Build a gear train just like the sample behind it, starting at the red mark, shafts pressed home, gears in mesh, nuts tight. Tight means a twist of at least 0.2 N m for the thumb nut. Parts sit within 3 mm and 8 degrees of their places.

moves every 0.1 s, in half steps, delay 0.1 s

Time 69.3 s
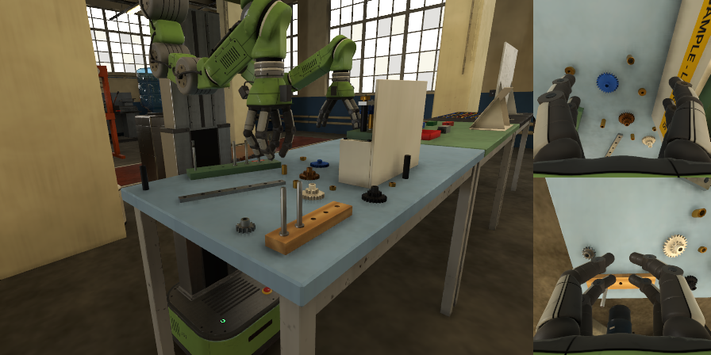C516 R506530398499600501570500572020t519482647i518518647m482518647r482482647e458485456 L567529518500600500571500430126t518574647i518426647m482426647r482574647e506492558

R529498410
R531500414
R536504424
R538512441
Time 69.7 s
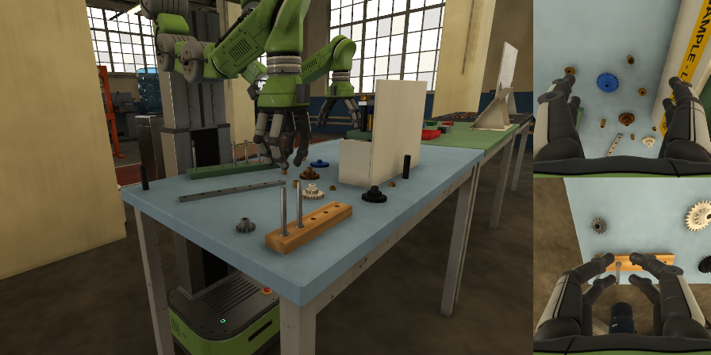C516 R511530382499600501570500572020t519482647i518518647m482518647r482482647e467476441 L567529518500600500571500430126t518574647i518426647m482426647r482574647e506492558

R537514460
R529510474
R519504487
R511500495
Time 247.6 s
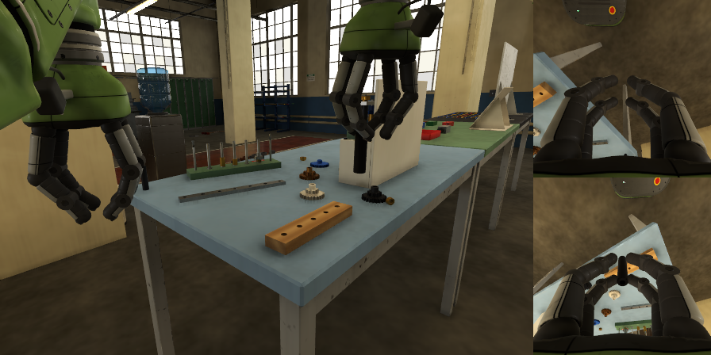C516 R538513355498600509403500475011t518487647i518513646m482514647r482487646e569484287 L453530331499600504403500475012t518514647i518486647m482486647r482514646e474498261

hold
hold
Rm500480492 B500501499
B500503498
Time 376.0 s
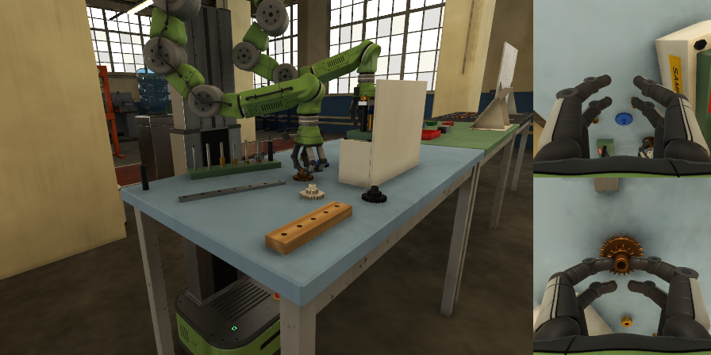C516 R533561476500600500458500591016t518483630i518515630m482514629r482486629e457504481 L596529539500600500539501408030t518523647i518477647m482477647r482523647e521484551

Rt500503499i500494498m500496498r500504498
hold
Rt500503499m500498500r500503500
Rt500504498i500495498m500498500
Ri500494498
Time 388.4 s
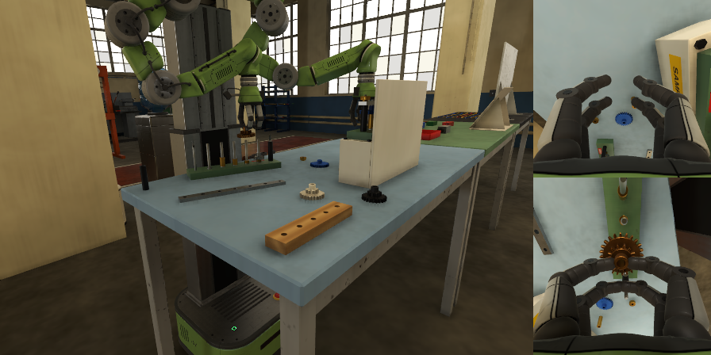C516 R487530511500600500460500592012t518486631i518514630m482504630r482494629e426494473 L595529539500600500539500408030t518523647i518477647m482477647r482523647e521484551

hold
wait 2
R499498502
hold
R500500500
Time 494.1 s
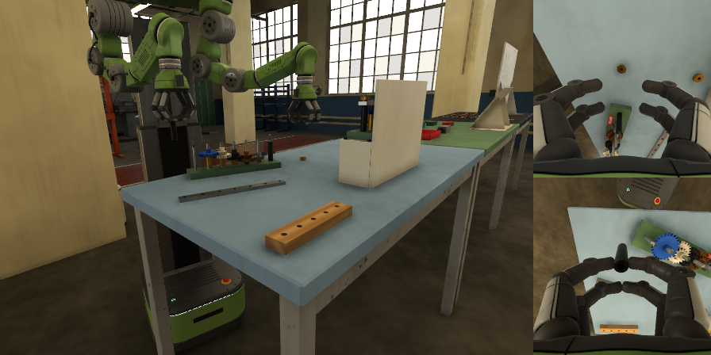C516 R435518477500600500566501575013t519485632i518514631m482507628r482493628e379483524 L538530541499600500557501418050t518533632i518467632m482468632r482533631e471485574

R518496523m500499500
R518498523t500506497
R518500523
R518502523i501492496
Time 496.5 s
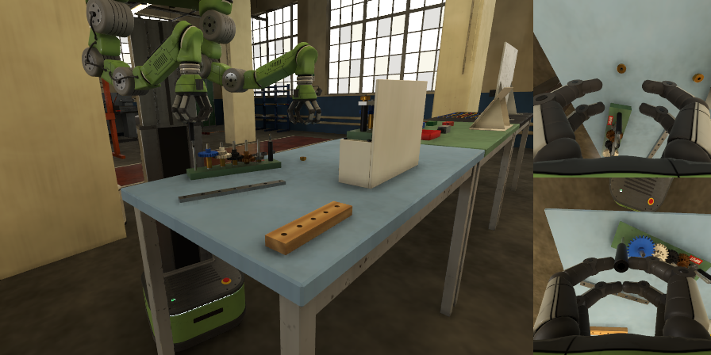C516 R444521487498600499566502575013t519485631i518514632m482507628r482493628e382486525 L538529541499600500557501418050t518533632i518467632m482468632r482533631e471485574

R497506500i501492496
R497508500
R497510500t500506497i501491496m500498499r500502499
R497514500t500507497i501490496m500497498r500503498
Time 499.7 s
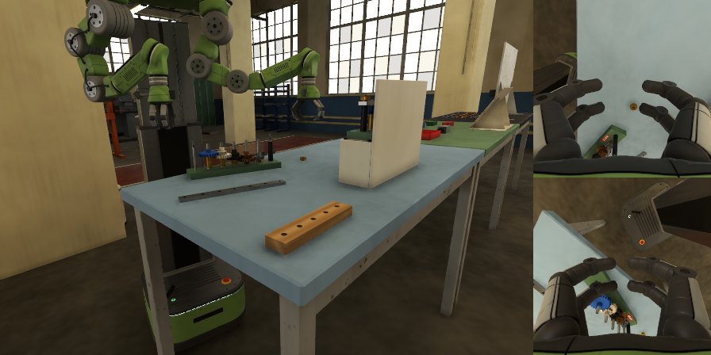C516 R407529516501600500488500599015t519484631i518515631m482516631r482484631e340492545 L547530583499600499587500451050t518533632i518467632m482468632r482533631e473486583

R469522532502464501500t500497500i500503500m500503500r500497500 L497500572501478498500
R470524530502464501500t500498500r500498500 L494500570500480500500
R473526530500464500500t500497500i500503500m500502500r500497500 L489498569502480501500
R475528531500464500500 L488498568503478500500
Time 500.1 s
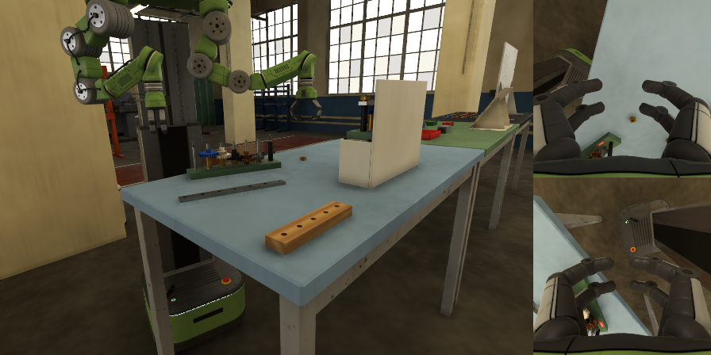C516 R401534523500600500461500592020t519482631i518518631m482518631r482482631e330492544 L546530598499600499594500465050t518533632i518467632m482468632r482533631e472486586

R475530531500464500500t500497500i500503500m500503500r500497500 L485498568503478500500
R476530529500464500500t500498500i500502500m500502500 L483498567502478501500
R477530528502464501500t500497500i500503500m500503500r500497500 L479498566500478500500
R478528526502464501500t500499500r500498500 L477498565500478500500
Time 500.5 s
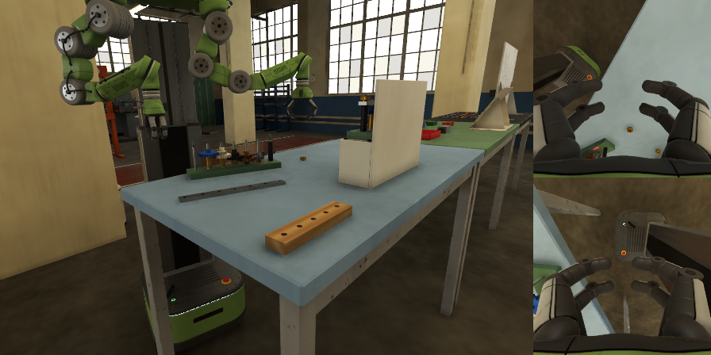C516 R396541529500600500438500578026t519479631i518521631m482521631r482479631e321492539 L542529613500600499598500482050t518533632i518467632m482468632r482533631e472486589

R479530525500464500500t500497500i500503500m500503500r500497500 L475498564502478501500
R481532523500464500500t500498500r500498500 L473498564503478500500
R479534522500464500500t500497500i500503500m500503500r500497500 L469500562503478500500
R477538521501464498500i500501500r500498500 L466500560502478501500
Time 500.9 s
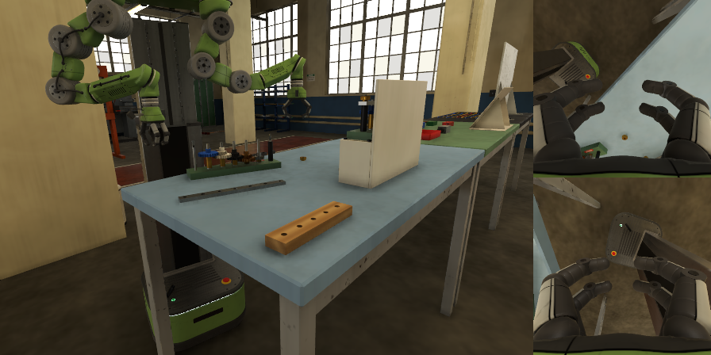C516 R393547534500600500421500561031t519476631i518524631m482523631r482477631e315491528 L537529625500600500600500496050t518533632i518467632m482468632r482533631e470486592

R478540516503464500500t500497500i500502500m500503500r500497500 L466498557500480500500
R481540513502464501500t500499500r500498500 L468498554500482500500
R481538513500464500500t500497500i500503500m500503500r500497500 L470500548502484501500
R480536510501466498500t500498500 L473500540502486501500
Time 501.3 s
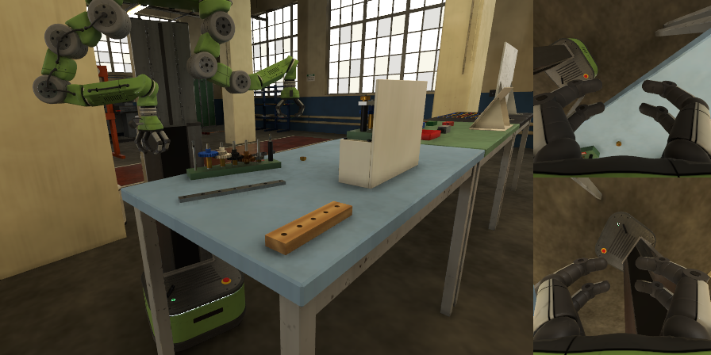C516 R388555537499600500407499538035t519474631i518525631m482526631r482474631e313490518 L530529637500600499599500511050t518533632i518467632m482468632r482533631e469486594

R482530507501470498500 L475500531502488501500
R488526506500476500500 L479500525502490501500
R491520506500482500500 L483498520500492500500
R492514504500488500500 L488498516500494500500
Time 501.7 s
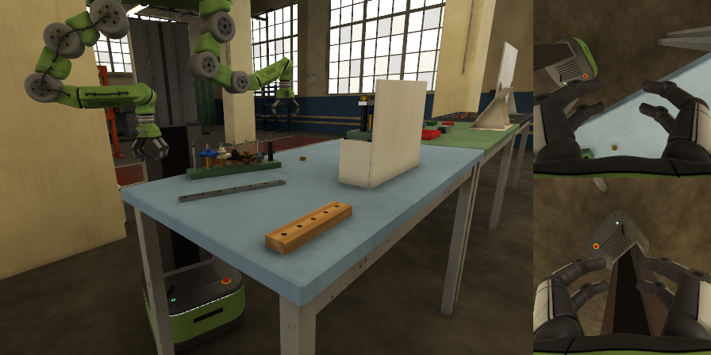C516 R385562539500600500402500517039t519472631i518527631m482528631r482472631e314489510 L525529644499600500598501519050t518533632i518467632m482468632r482533631e468486596

R496506502500494500500 L494500508
Re496510502
hold
hold
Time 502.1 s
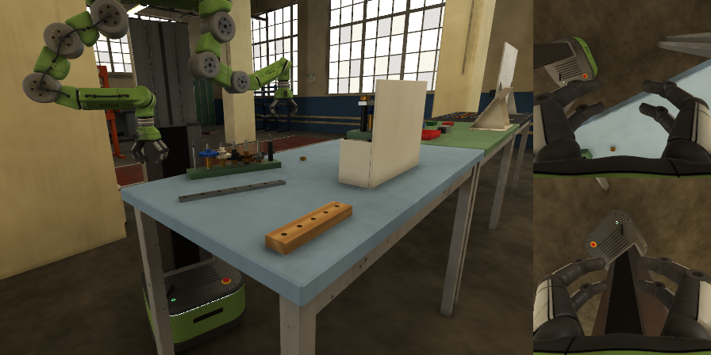C516 R384563539500600500401500514039t519472631i518528631m482528631r482472631e314490509 L524529645499600500598501521050t518533632i518467632m482468632r482533631e468486596

hold
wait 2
R501500498 L501500498
hold
hold
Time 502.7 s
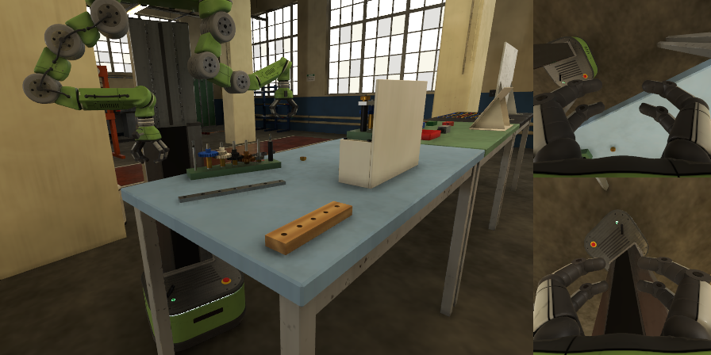C516 R384563539500600500401500514039t519472631i518528631m482528631r482472631e314490510 L524529645499600500598501521050t518533632i518467632m482468632r482533631e468486596

hold
R498502499
R498506499e496510502 L498506499
R500514500 L498512499
R500520500e500522500 L500518500e500516497
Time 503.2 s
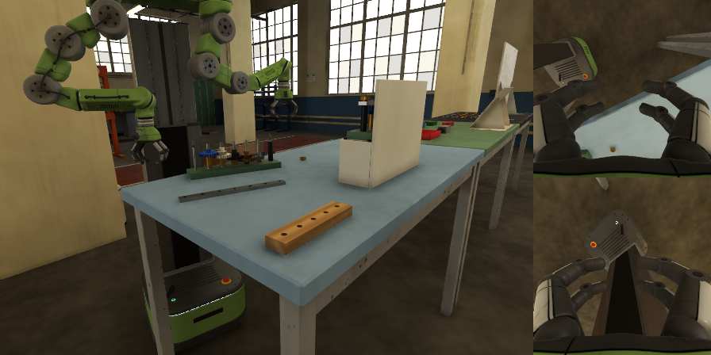C516 R384565539500600500401500514039t519472631i518528631m482528631r482472631e314492510 L524531645499600500598501521050t518533632i518467632m482468632r482533631e468487596

R500524500e499528502 L502524501e500522497
R500530500e499536502 L500534500e500534497
R500536500e500538500 L500538500e500540497
R500544500e499546502 L500542500e500546500
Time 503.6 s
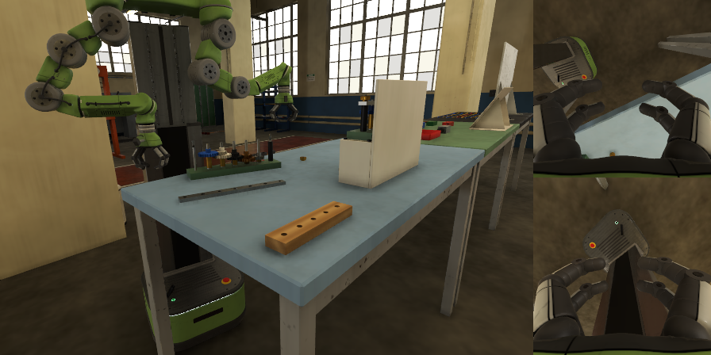C516 R384573539500600500401500514039t519472631i518528631m482528631r482472631e314499510 L524539645499600500598501521050t518533632i518467632m482468632r482533631e468494596

R500548500e499550502 L500548500e500550500
R500554500e500550500 L498554499e498552499
R500560500e500550500 L500558500e498554499
R500556500e500548500 L500554500e498552499
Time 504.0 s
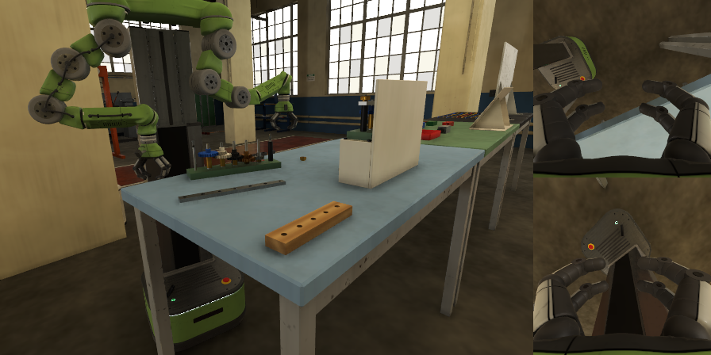C516 R384585539500600500401500514039t519472631i518528631m482528631r482472631e314510510 L524551645499600500598501521050t518533632i518467632m482468632r482533631e468505596

R500544500e499544502 L500544500e498546499
R500540500e497542500 L498540499e498542499
R500542500e498542499 L498542499e498542499
R500544500e500542500 L501544498e500544500
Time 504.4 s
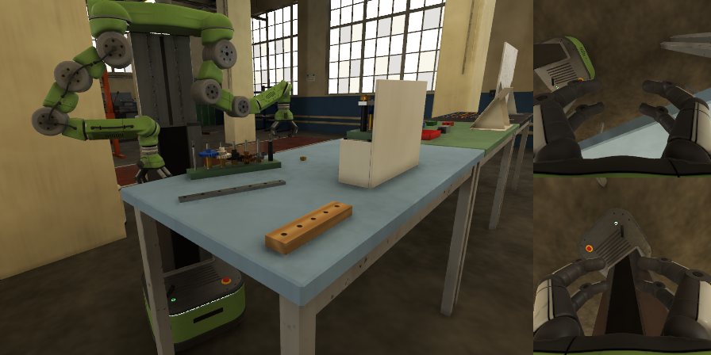C516 R384594539500600500401500514039t519472631i518528631m482528631r482472631e314519510 L524560645499600500598501521050t518533632i518467632m482468632r482533631e468515596

R500540500e498542499 L501540498e500542500
R500540500e497542500 L500542500e500542500
R500540500e497542500 L500540500e500542500
R498544499e500542500 L500542500e500544500
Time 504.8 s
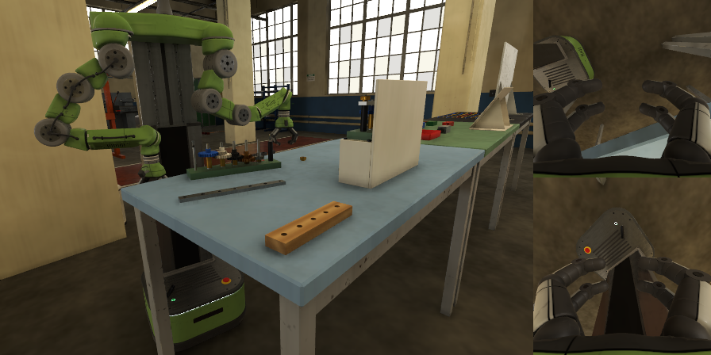C516 R384602539500600500401500514039t519472631i518528631m482528631r482472631e314528510 L524568645499600500598501521050t518533632i518467632m482468632r482533631e468524596

R500542500e498542499 L500542500e498542499
R500544500e500542500 L498544499e498542499
R500542500e500542500 L498542499e498542499
R500540500e498542499 L500540500e500542500
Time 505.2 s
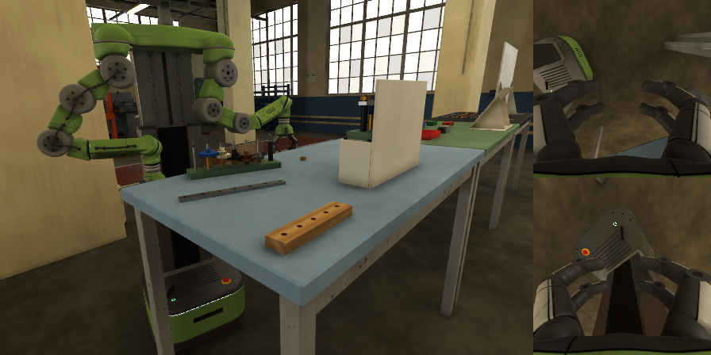C516 R384612539500600500401500514039t519472631i518528631m482528631r482472631e314538510 L524579645499600500598501521050t518533632i518467632m482468632r482533631e468533595

R500540500e498542499 L500538500e500542500
R498544499e498542499 L500542500e500544500
R500542500e497542500 L500542500e500542500
R500540500e499542502 L500540500e500540500
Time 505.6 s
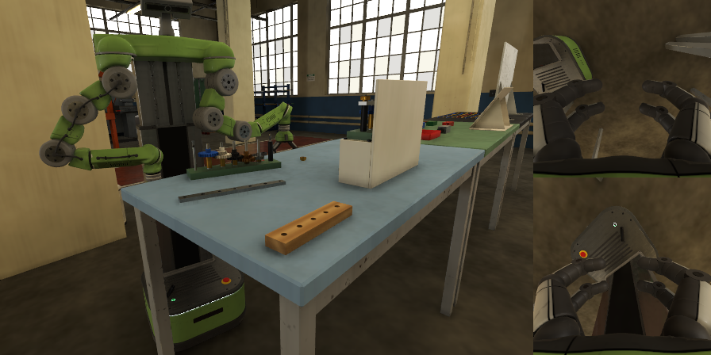C516 R384621539500600500401500514039t519472631i518528631m482528631r482472631e314547510 L524587645499600500598501521050t518533632i518467632m482468632r482533631e468542596

R500542500e500542500 L500542500e498542499
R500542500e498542499 L500542500e498542499
R500542500e500542500 L500542500e500542500
R500540500e498542499 L500540500e500542500
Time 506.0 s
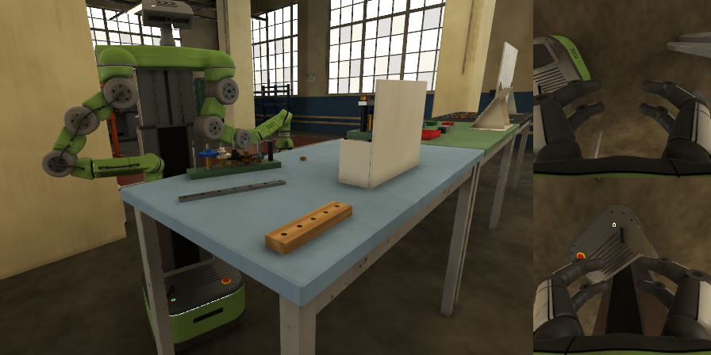C516 R384631539500600500401500514039t519472631i518528631m482528631r482472631e314556510 L524597645499600500598501521050t518533632i518467632m482468632r482533631e468551596

R500540500e498542499 L500540500e500542500
R498542499e498542499 L500540500e498542499
R498546499e499544502 L498546499e498546499
R500544500e499544502 L498544499e498546499
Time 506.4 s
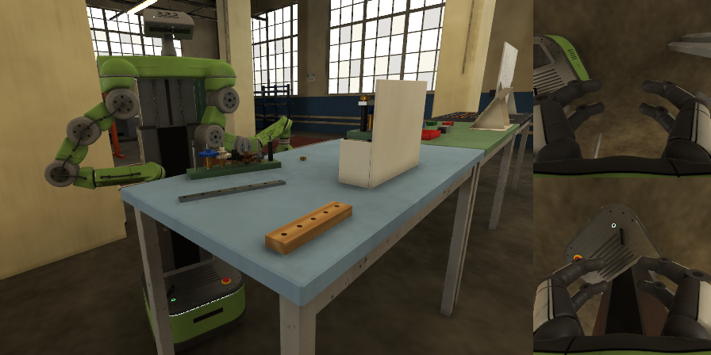C516 R384640539500600500401500514039t519472631i518528631m482528631r482472631e314565510 L524606645499600500598501521050t518533632i518467632m482468632r482533631e468560596

R500542500e500544500 L500544500e500544500
R500542500e498542499 L500542500e500542500
R500542500e500542500 L500540500e500542500
R500542500e500542500 L500540500e500542500
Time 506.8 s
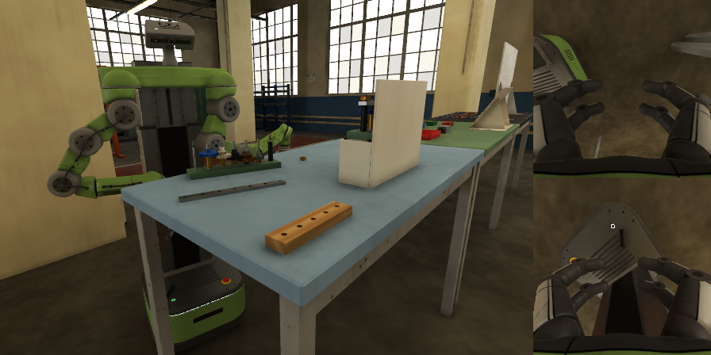C516 R384649539500600500401500514039t519472631i518528631m482528631r482472631e314574510 L524615645499600500598501521050t518533632i518467632m482468632r482533631e468570596

R500542500e500542500 L500542500e500542500
R500540500e498540499 L500540500e498540499
R500540500e498540499 L500540500e498540499
R500538500e498540499 L500536500e500540500
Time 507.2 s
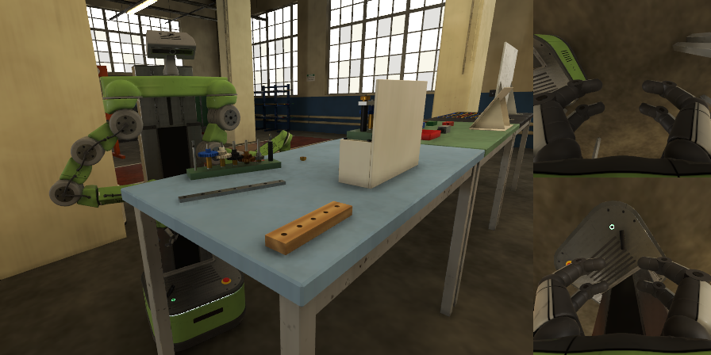C516 R384658539500600500401500514039t519472631i518528631m482528631r482472631e314583510 L524624645499600500598501521050t518533632i518467632m482468632r482533631e468579596

R500532500e498538499 L498530499e500536500
R500524500e497532500 L500524500e500528500
R498518499e497522500 L500518500e500520500
R500512500 L500512500
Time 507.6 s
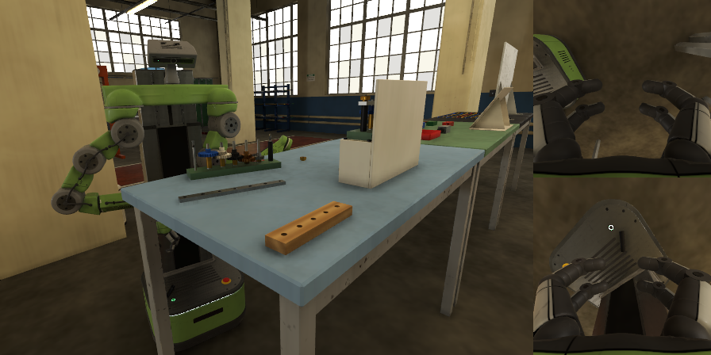C516 R384663539500600500401500514039t519472631i518528631m482528631r482472631e314590510 L524629645500600500598501521050t518533632i518467632m482468632r482533631e468585596

hold
R500502500 L500502500
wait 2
L500502500
R500510500e498512503 L500510500e500512500
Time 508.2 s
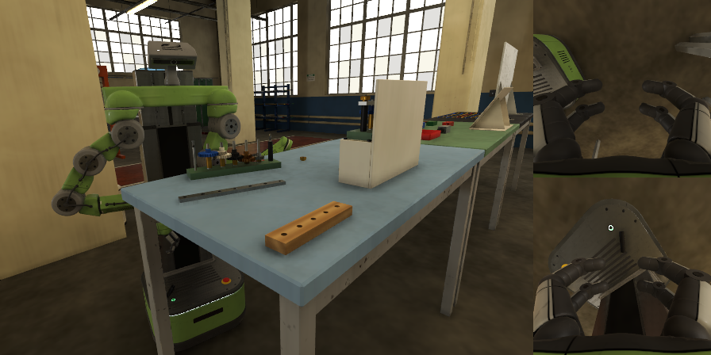C516 R384663539500600500401500514039t519472631i518528631m482528631r482472631e314590510 L524629645499600500598501521050t518533632i518467632m482468632r482533631e468585596

R500526500e498528503 L500526500e498528499
R500542500e499538502 L498542499e498540499
R500548500e500540500 L500548500e498544499
R500546500e500540500 L500544500e498542499
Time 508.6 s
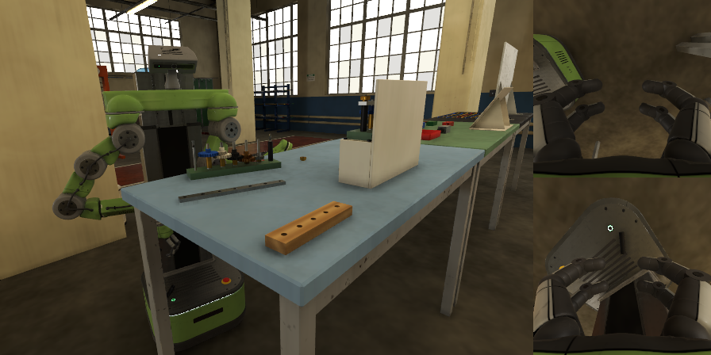C516 R384670539500600500401500514039t519472631i518528631m482528631r482472631e314598510 L524636645499600500598501521050t518533632i518467632m482468632r482533631e468593596

R500542500e500540500 L500540500e498542499
R500538500e498538499 L500538500e498540499
R500534500e498538499 L500534500e500536500
R500522500e497534500 L500522500e500528500
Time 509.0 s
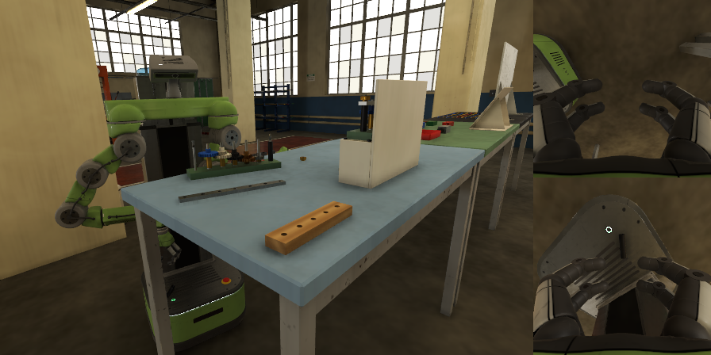C516 R384679539500600500401500514039t519472631i518528631m482528631r482472631e314606510 L524645645499600500598501521050t518533632i518467632m482468632r482533631e468601596

hold
hold
hold
hold
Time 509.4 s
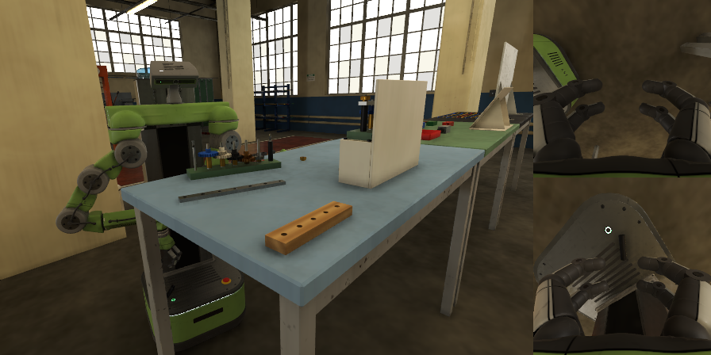C516 R384680539500600500401500514039t519472631i518528631m482528631r482472631e314608510 L524647645500600500598500521050t518533632i518467632m482468632r482533631e468603596

hold
R500510500
R498520499500498500500t500501500m500499500r500501500
R498530499
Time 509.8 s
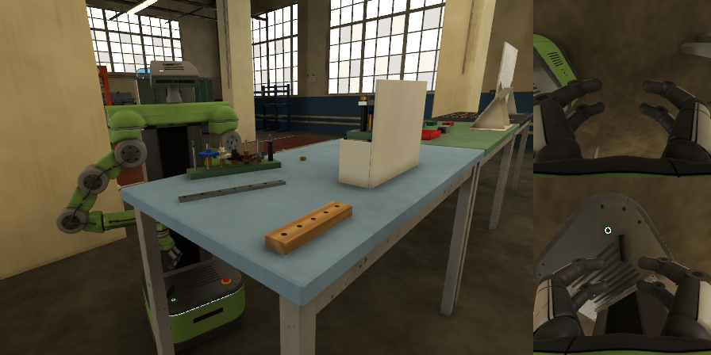C516 R384683539500600500401500513039t519472631i518528631m482528631r482472631e314609510 L524647645499600500598501521050t518533632i518467632m482468632r482533631e468603596

R499538502i500499500r500502500
R499548502t500501500
R498554499500498500500t500500499
R500560500t500502499i500496498m500495498r500504498
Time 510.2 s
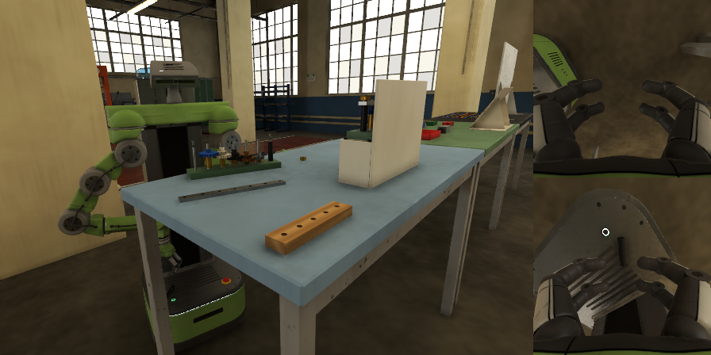C516 R384693539499600500401499512037t519473631i518527631m482527631r482474631e316611510 L524647645499600500598501521050t518533632i518467632m482468632r482533631e468603596

R499562502501498498500t500501500i500498500m500498500r500501500
R499558502t500502500i500496499m500496499r500504499
R500552500501498498500i500499501m500500501r500500501
R498546499500498500500i500498499m500497499r500502499
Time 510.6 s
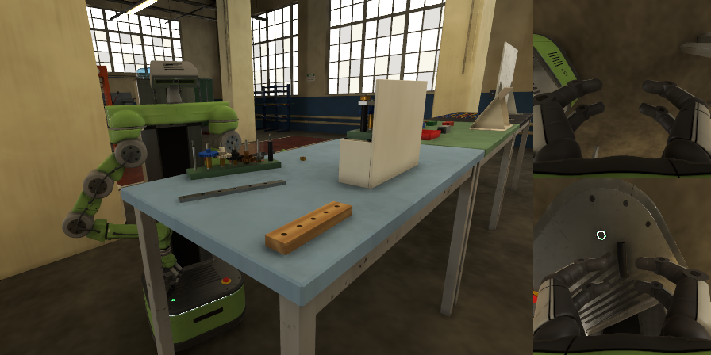C516 R384707539500600500401500511032t519475630i518524630m482524631r482476630e318614511 L524647645499600500598501521050t518533632i518467632m482468632r482533631e468603596

R500538500i500501500m500501500r500499500
R500528500i500501500
R498518499
R500508500
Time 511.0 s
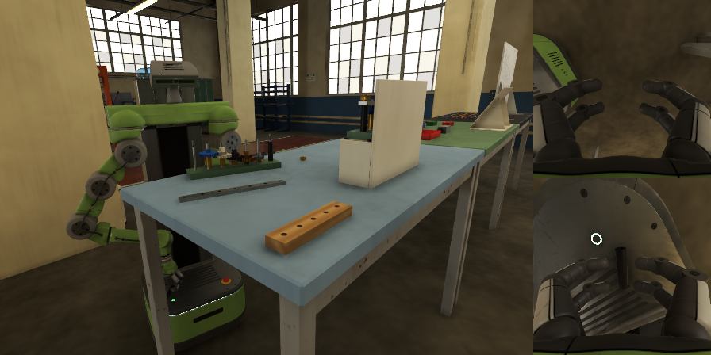C516 R384712539500600500401500510032t519476630i518524630m482524630r482476630e320616512 L524647645499600500598501521050t518533632i518467632m482468632r482533631e468603596

hold
hold
hold
R500506500
R498512499
